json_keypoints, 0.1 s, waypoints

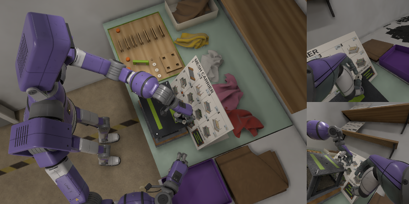R 516 -260 235, 14 53 -84, 60 63 50, 34, tips 15 23 124, 24 71 125, 6 71 125, -10 40 66. L 573 -71 184, -3 -33 -94, -100 7 1, 7, tips 17 -31 106, 18 -62 108, 6 -44 64, -10 -43 57. Base. Camera 454 -413 1414, -2 35 -94, 100 -8 -5
{"right": {"points": [499.5, -323.9, 335.5, 500.4, -277.3, 221.7, 532.5, -243.6, 248.4], "thumb": [15.2, 22.6, 124.0], "index": [23.6, 71.0, 125.3], "middle": [6.1, 71.3, 125.3], "ring": [-10.1, 40.3, 65.9]}, "left": {"points": [576.2, -30.7, 297.0, 559.5, -69.9, 184.0, 586.3, -71.6, 183.8], "thumb": [17.4, -31.2, 106.4], "index": [18.3, -62.0, 108.1], "middle": [6.2, -44.3, 64.1], "ring": [-9.8, -42.8, 56.8]}, "base": [0.0, 0.0, 0.000]}

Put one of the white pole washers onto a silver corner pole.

{"right": {"points": [499.5, -323.7, 335.8, 500.4, -277.0, 222.0, 532.5, -243.4, 248.8], "thumb": [15.3, 21.7, 124.2], "index": [23.7, 70.7, 125.3], "middle": [6.3, 70.9, 125.3], "ring": [-10.0, 40.5, 65.8]}, "left": {"points": [575.8, -30.1, 297.2, 562.8, -69.6, 184.2, 582.8, -70.9, 184.2], "thumb": [17.4, -33.8, 104.8], "index": [18.0, -58.2, 106.2], "middle": [6.3, -44.4, 64.1], "ring": [-9.8, -42.9, 56.8]}, "base": [-0.1, -0.1, 0.000]}
